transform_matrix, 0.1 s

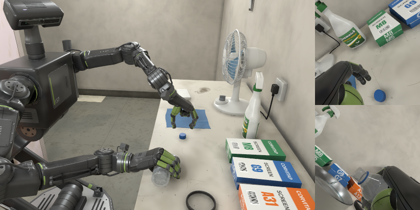R 589 -301 48, 81 -13 -57, 58 7 81, 0, tips 17 42 119, 21 55 122, 4 55 122, -12 59 122, -27 65 109. L 609 -17 58, 0 0 -100, -98 -17 0, 55, tips 15 -12 125, 24 -82 125, 6 -81 126, -10 -40 66, -21 -39 59. Camera 593 -877 540, -10 90 -42, 99 11 1
right matrix: 0.061 0.579 0.813 0.589 0.989 0.073 -0.126 -0.301 -0.133 0.812 -0.568 0.048; gripper: 0.000; thumb: 0.017 0.042 0.119; index: 0.021 0.055 0.122; middle: 0.004 0.055 0.122; ring: -0.012 0.059 0.122; little: -0.027 0.065 0.109
left matrix: 0.174 -0.985 -0.001 0.609 -0.985 -0.174 -0.003 -0.017 0.003 0.002 -1.000 0.058; gripper: 0.055; thumb: 0.015 -0.012 0.125; index: 0.024 -0.082 0.125; middle: 0.006 -0.081 0.126; ring: -0.010 -0.040 0.066; little: -0.021 -0.039 0.059

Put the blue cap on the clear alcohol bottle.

right matrix: 0.060 0.582 0.811 0.589 0.991 0.063 -0.119 -0.301 -0.120 0.810 -0.573 0.047; thumb: 0.019 0.063 0.109; index: 0.020 0.044 0.118; little: -0.028 0.062 0.109
left gripper: 0.054; thumb: 0.015 -0.012 0.124; index: 0.023 -0.082 0.125; middle: 0.006 -0.082 0.126; ring: -0.009 -0.040 0.066
